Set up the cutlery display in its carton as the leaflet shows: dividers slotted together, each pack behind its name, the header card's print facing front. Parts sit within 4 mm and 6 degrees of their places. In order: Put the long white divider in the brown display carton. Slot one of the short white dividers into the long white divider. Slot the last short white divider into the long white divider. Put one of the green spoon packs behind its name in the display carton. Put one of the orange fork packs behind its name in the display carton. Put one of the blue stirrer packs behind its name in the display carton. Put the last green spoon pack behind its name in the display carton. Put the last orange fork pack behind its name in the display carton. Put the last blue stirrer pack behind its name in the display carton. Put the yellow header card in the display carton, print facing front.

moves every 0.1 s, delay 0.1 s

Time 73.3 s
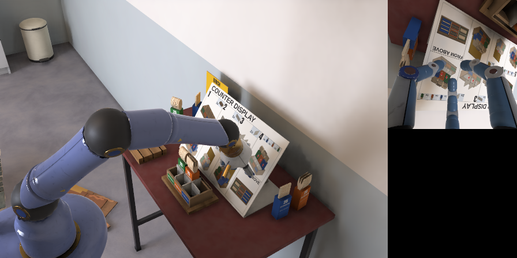C538 R542705466534583544446479582033t500475647i521512646m479512646e459619397

R547503486501506478500
R544507491501505480500
R540512497501505483500
R534515502501504486500
R524514505501503489500
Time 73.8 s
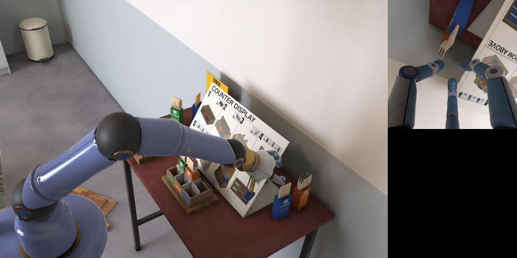C538 R567706460564565541450495586033t500475647i521512646m479512646e465624401

R515510504500502493500
R506506502
R501502501500501499500
hold
R500500500
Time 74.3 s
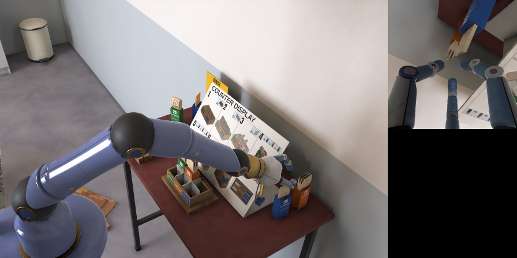C538 R574710461572558540452500588033t500475647i521512646m479512646e469628407

R500501500
R500505500
R500509499
R501514499500499500500
R500518499
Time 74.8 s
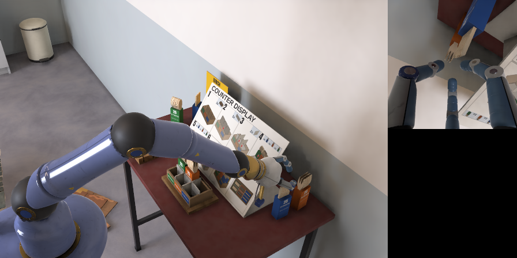C538 R574711461572557539452500588033t500475647i521512646m479512646e470629407

R500519499
R500518500
R500514500
R500510499
R500505499
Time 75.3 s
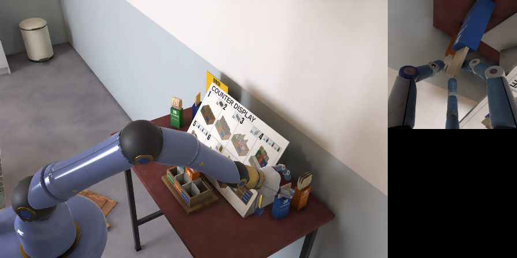C538 R574721461571557540451500587033t500475647i521512646m479512646e473634407

hold
hold
hold
Rt500514499i492496501m508495501
Rt500516498
Rt500517496i492495500m509495500
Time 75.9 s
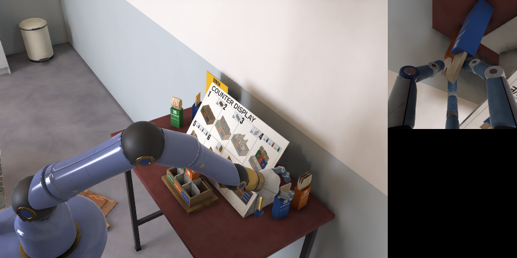C538 R575722461571557540451500587030t500478647i520512647m480512647e474634408

Rt500516494i495497499m505497499
Rt500519491i495496498m505497498
Rt500519491i492493497m506495497
Rt500519489i491488495m508491495
Rt500520488i491483494m509486493
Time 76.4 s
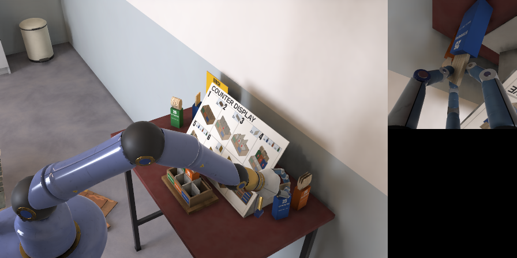C538 R575722461571557540451500587011t500495644i514512648m486511648e474634407

Rt500521486i491480492m510481492
Rt500522484i491480491m509480491
hold
hold
R500497500
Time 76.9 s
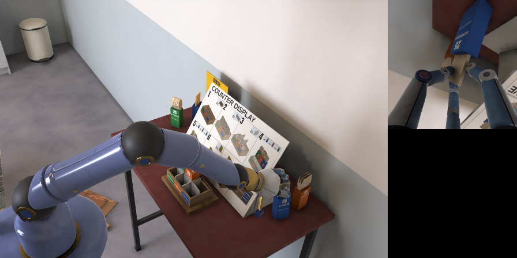C538 R575722461571557540451500587010t500496644i513513648m487511648e474634407

R500492500
R500485500
R500481500
R499483500
R500488500
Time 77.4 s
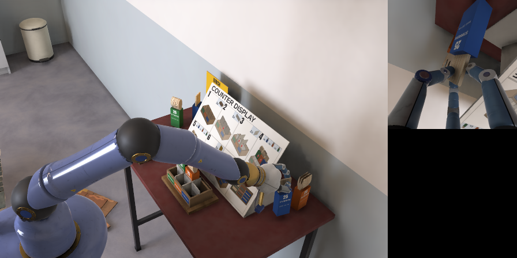C538 R575716461572557540451500587010t500496644i513512648m487511648e472632407

R500494501
hold
hold
hold
R497496498500502501500
R493491496499504503500
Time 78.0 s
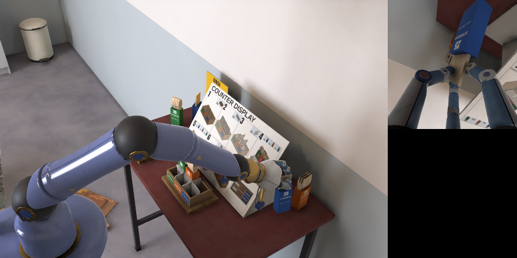C538 R574714461571557540451500587010t500496644i513512648m487511648e471630407

R486485495499508506500
R481481493498512509500
R478479493498515510500
R477479494497516510500
R477482496497517509500
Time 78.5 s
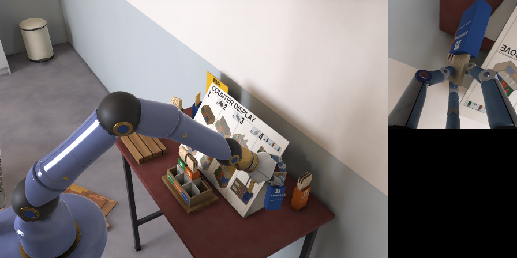C538 R568708458570565530463497593010t500496644i513512648m487511648e461619417

R478485498497517507500
R477489500497517506500
R477491502497518505500
R476493505497519503500
R474495509497520502500
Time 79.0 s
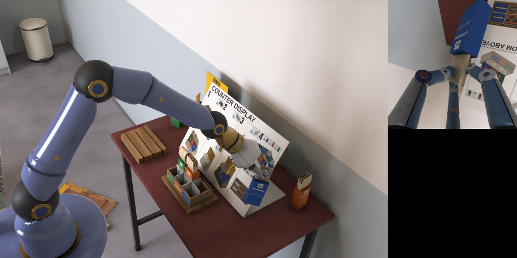C538 R555700456566575505495498600010t500496644i513512648m487511648e445613437

R472497512497522501500e468512551
R470499514496524499500e466517553
R468500517496525497500e465522552
R467500518496525495500
R466501520496524493500
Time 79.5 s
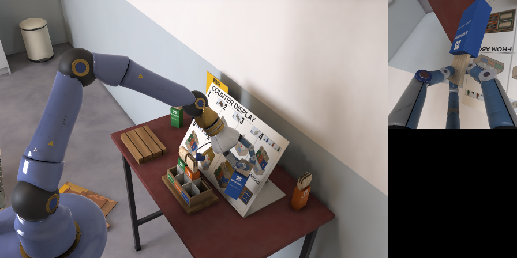C538 R540699461562575477533501594010t500497644i513512648m487511648e429618461

R464503522496523491500
R461504523496522489500
R459504523496521487500
R461506521497518487500
R466507517498514489500
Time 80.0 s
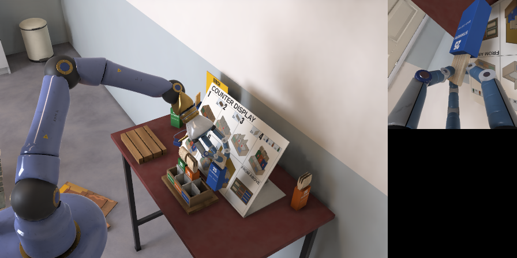C538 R520700472559564450567497574010t500497644i513513648m487511648e410634481

R476507512498509493500
R485506507498506496500
R494504503499503498500
hold
hold
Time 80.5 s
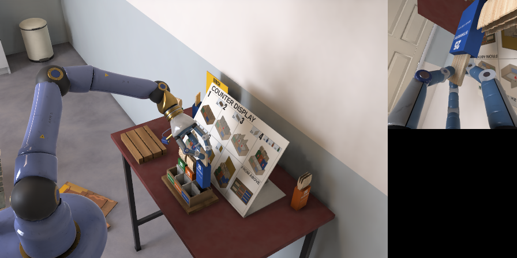C538 R509703477558555440576490564010t500497644i513512648m487511648e401644487

hold
R498501500501498500500
R497502500501496500500
R497502501501495500500
R497502502501496500500
